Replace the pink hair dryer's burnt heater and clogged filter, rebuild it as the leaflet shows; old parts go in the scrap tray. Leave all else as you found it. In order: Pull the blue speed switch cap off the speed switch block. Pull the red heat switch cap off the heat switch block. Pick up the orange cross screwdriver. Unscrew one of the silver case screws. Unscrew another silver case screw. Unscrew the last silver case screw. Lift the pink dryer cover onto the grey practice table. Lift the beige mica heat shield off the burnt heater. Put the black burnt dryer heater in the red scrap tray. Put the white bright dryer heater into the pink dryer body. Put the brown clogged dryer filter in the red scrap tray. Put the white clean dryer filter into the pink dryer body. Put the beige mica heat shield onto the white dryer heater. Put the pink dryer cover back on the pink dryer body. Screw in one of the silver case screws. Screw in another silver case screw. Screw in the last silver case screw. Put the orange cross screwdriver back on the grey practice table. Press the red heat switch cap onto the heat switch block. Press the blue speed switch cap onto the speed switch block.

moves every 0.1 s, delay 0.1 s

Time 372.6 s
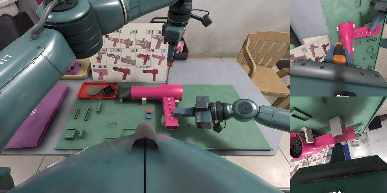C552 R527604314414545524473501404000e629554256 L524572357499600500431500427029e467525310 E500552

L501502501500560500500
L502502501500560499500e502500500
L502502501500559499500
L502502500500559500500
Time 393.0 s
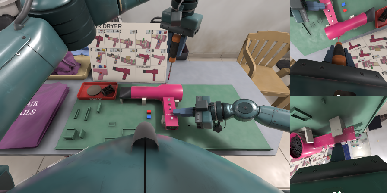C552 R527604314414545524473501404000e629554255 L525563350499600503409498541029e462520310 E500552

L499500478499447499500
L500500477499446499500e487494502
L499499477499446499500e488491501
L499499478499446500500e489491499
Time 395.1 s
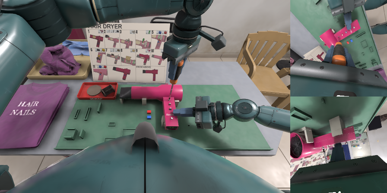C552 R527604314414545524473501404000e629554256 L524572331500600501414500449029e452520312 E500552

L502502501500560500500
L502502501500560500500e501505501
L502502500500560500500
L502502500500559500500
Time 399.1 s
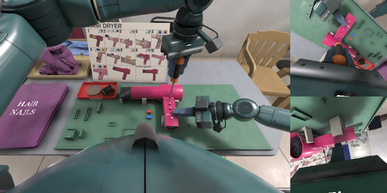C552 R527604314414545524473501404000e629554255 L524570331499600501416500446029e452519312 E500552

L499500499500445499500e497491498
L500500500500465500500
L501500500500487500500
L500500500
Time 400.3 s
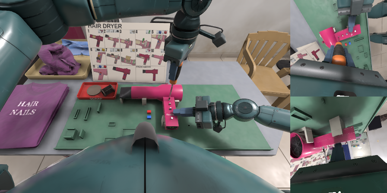C552 R527604314414545524473501404000e629554256 L524572331500600501427501431029e452519312 E500552

L502502501500560501500
L502502501501560501500
L502502501500560500500e502506501
L502502501500560500500
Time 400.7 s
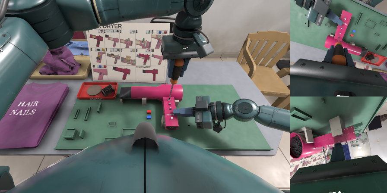C552 R527604314414545524473501404000e629554256 L525572332499600501401499513029e453522313 E500552

L502502500500560500500
L502502500501560500500e501502500
L502502499501560500500
L502502499501560500500
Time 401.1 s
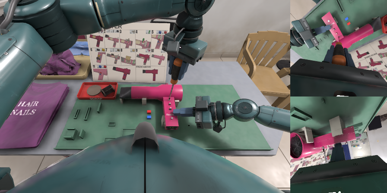C552 R527604314414545524473501404000e630554256 L525571331499600501457499590029e453523313 E500552

L502502499500560500500
L501502499500560500500e501503501
L501502498500560500500
L500502498500560499500
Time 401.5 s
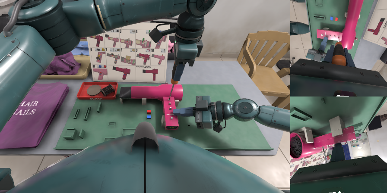C552 R527605314414545524473501404000e629554256 L525572331499600501532499595029e454525313 E500552

L500502498500560499500e497504501
L500502499500559500500
L500502499500560500500
L499502499499560500500e498505501
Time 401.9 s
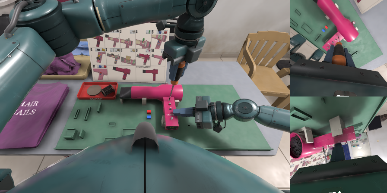C552 R527604314414545524473501404000e629554256 L525572330499600502597501524029e453527313 E500552

L498502500499560499500
L498501500499556500500e498503501
L499498500499535500500
L500495499499509500500
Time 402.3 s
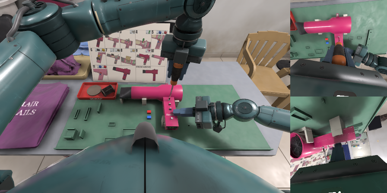C552 R527605314414545524473501404000e629555255 L524572330499600502588502453029e452528313 E500552

L501494499499478500500
L502497500500453500500e503495499
L503500501500442500500
L502500501500441500500e502495499
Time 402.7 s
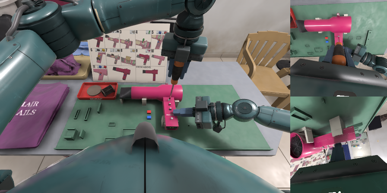C552 R527604314414545524473501404000e629554255 L525571330499600501600501496029e453526313 E500552

L502500501500441499500
L502500502500441499500
L501500502499441500500e501496499
L501500502499441500500
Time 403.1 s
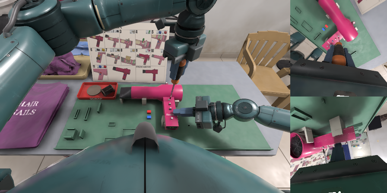C552 R527604314414545524473501404000e629554255 L526571330500600501567499574029e454525313 E500552

L500500503500441500500
L500500503500441500500e500495499
L500500503500441500500
L499500502500441500500
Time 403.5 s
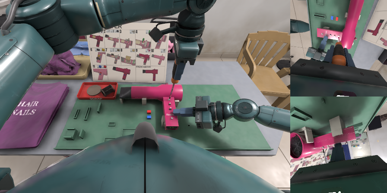C552 R527604314414545524473501404000e629554255 L526570331499600501475498597029e454523313 E500552

L499500501500440500500e498495499
L498499501500440499500
L498499501499441499500
L498500501499441499500e497494499
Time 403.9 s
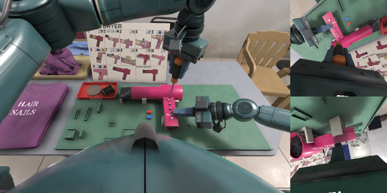C552 R527605314414545524473501404000e629554255 L525570332500600501409499541029e453522313 E500552

L498501501500441500500
L498500500500441500500
L498500499499440500500e498494499
L498500499499440499500
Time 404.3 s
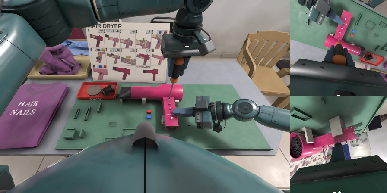C552 R527604314414545524473501404000e629554255 L524570332499600501406500466029e452519312 E500552

L499500499500441500500
L499500499500445500500e500492498
L500499499500465500500
L500499499500487500500
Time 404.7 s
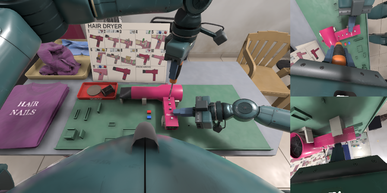C552 R527604314414545524473501404000e629554255 L524571331499600501461501408029e452516311 E500552

hold
hold
L501504501
L501507501500504500500
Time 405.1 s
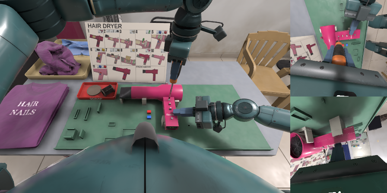C552 R527604314414545524473501404000e629554255 L524570331499600501465501406029e452516311 E500552

L501506501500524500500
L501502501500547500500
L502502501500558500500e501506501
L502502501500559500500
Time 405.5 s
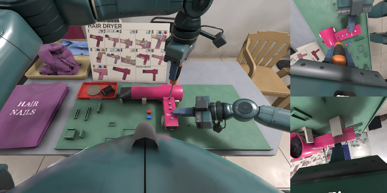C552 R527604314414545524473501404000e630554255 L524572331499600502420500440029e452519312 E500552

L502502501500559500500
L502502501500560500500
L501502500500560500500e500504501
L501502500500559500500
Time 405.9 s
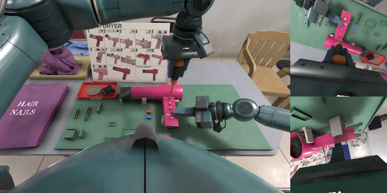C552 R527604314414545524473501404000e630554255 L525572331499600502401499513029e453521312 E500552

L502502500500559500500
L502502500500560501500
L501502500500560500500e501504501
L501502499500559500500
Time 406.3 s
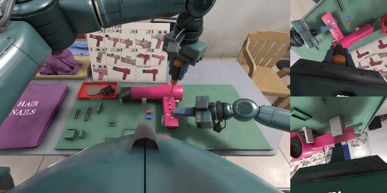C552 R527604314414545524473501404000e629554255 L525572331499600502448498585029e453523313 E500552

L500502499500559500500
L500502499500560500500e500504501
L500502499500560500500
L500502499500559500500
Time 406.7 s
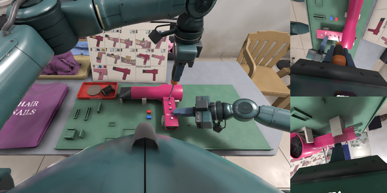C552 R527604314414545524473501404000e629554256 L525572330499600502533499594029e453525313 E500552

L499502500500559500500e499503501
L499502500500560500500
L499502500500560500500
L499502500500559500500e500503501
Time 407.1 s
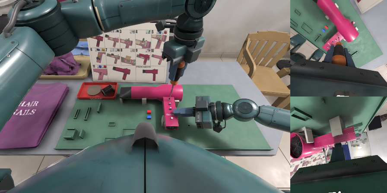C552 R527604314414545524473501404000e630554256 L525572330499600502597500524029e453527313 E500552

L499502500500559500500
L499501500500556500500
L499498501499535500500
L500495501499508500500
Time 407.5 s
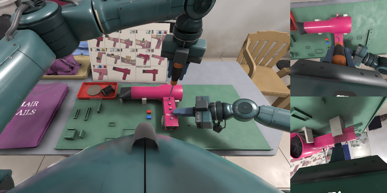C552 R527604314414545524473501404000e629554255 L524572330499600502589502455029e452528314 E500552

L501495500499477499500e499493499
L501497500500454500500
L501499501500443500500
L502500500500441500500
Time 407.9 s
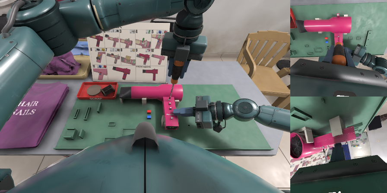C552 R527604314414545524473501404000e630554255 L525570330499600501600501495029e453525313 E500552

L502500500500441500500e500496499
L501500501500441500500
L501500502500441500500
L501500502499441500500e501496499
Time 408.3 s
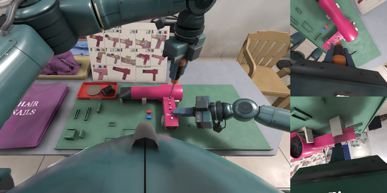C552 R527604314414545524473501404000e629554255 L525571330499600502567499574029e453525313 E500552

L500500502499441500500
L500500502500440500500
L500500502500440500500e499495499
L500500501500441499500
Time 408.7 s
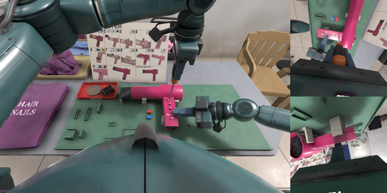C552 R527604314414545524473501404000e629554255 L525571331499600501485499599029e453523313 E500552

L499500501500441499500
L499500501500441500500e500495499
L499500502499441500500
L499500501499441500500e499492498
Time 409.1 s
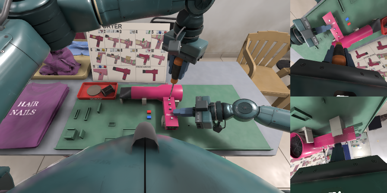C552 R527604314414545524473501404000e629554255 L525571331499600501409499542029e453521312 E500552

L498500500500440500500
L498499500500440500500
L499500500500441499500
L499500500500441499500e498493499
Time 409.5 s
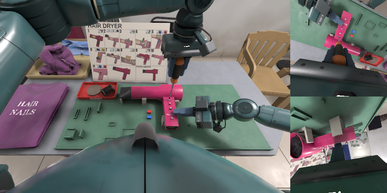C552 R527604314414545524473501404000e629554255 L524570331499600501406500466029e452518312 E500552

L499500499500441500500
L499500499500445500500
L500500500500465500500
hold
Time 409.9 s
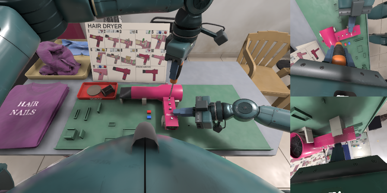C552 R527604314414545524473501404000e629554255 L524571331499600502461501408029e452516311 E500552

L500500500500498500500
hold
hold
L501504500e500498499
